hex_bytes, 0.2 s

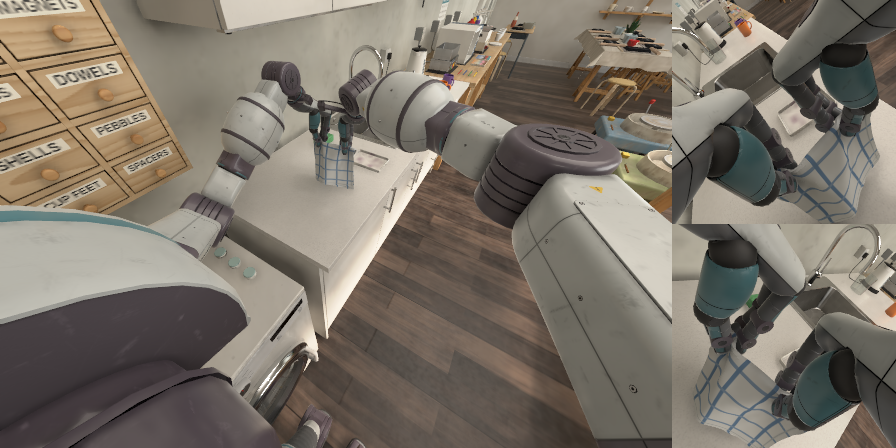R 32 432 756, -6 100 1, 5 0 100, 0, tips 21 46 153, 31 63 155, 6 61 153. L -56 423 791, 4 100 -3, -64 0 -77, 0, tips 21 -45 154, 30 -62 155, 6 -62 153. Head 33 49. Camera 1535, 0 75 66, 100 0 0

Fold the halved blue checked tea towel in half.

800800800800800800FFF800800800800800800800800800800800800800800800FFF800800800800800800800800800800800
